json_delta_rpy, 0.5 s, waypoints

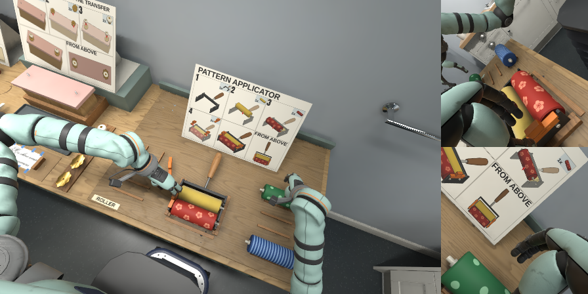R 537 -257 126, 0 1 -100, 100 6 0, 62, tips 13 2 105, 18 77 106, 4 77 105. L 372 94 130, 0 0 -100, -5 100 0, 28, tips 13 -19 104, 18 -60 106, 3 -60 106. Base. Camera 225 -77 793, 48 11 -87, 39 -91 11

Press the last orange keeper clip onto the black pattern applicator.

{"right": {"position": {"x": 0.4, "y": 0.3, "z": -0.2}, "thumb": {"thumb_x": 0.0, "thumb_y": 0.3, "thumb_z": 0.0}, "index": {"index_x": 0.0, "index_y": 0.4, "index_z": 0.0}}, "left": {"position": {"x": 41.1, "y": 22.9, "z": -6.6}, "rotation": {"roll": 0.2, "pitch": -0.3, "yaw": 8.8}, "grip": 0.45, "thumb": {"thumb_x": 0.0, "thumb_y": 4.0, "thumb_z": 0.0}, "index": {"index_x": 0.0, "index_y": -4.0, "index_z": 0.0}, "middle": {"middle_x": 0.0, "middle_y": -4.0, "middle_z": 0.0}}, "base": {"forward": -0.1, "left": 0.0, "turn_left": 0.0}}
